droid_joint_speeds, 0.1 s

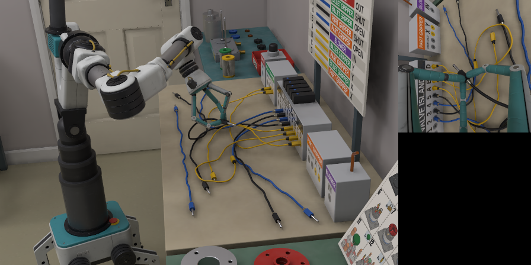R joints 81 94 -62 135 -120 103 95, 409 -492 109, 32 -53 -79, -40 68 -62, 7, tips 0 -5 159, 12 4 166, -12 3 167. Torso joints 252. Base. Camera -250 -1905 877, 33 83 -45, 91 -40 -6

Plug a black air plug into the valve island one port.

[-0.07, -0.40, 0.02, -0.13, -0.14, -0.19, -0.36, 1.00, 0.000, 0.000, 0.000, 0.000, 0.000, 0.000, 0.000, 0.000, 0.000, 0.000, 0.000, 0.000, 0.00]
